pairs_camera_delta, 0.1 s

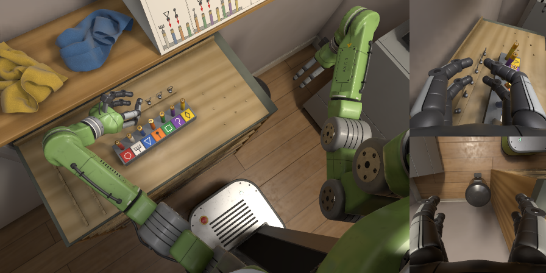R 400 -237 952, -8 27 96, -82 53 -21, 126, tips 18 -74 147, 18 74 147, -18 74 147, -18 -74 147. L -219 -103 795, 44 -50 74, 82 56 -11, 17, tips 18 17 146, 18 -16 146, -18 -17 146, -18 17 146. Base. Camera 894, 8 -27 -96

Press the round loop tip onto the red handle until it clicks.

R: position x=+0 y=+0 z=+0 rotation rx=+0.0 ry=-0.1 rz=+0.0 | L: position x=+34 y=-37 z=+36 rotation rx=-3.1 ry=-1.6 rz=+5.3 grip=+1 thumb thumb_x=+0 thumb_y=+0 thumb_z=+0 index index_x=+0 index_y=+1 index_z=+0 middle middle_x=+0 middle_y=+0 middle_z=+0 ring ring_x=+0 ring_y=+0 ring_z=+0 | base forward=+0 left=+0 turn_left=+0.0
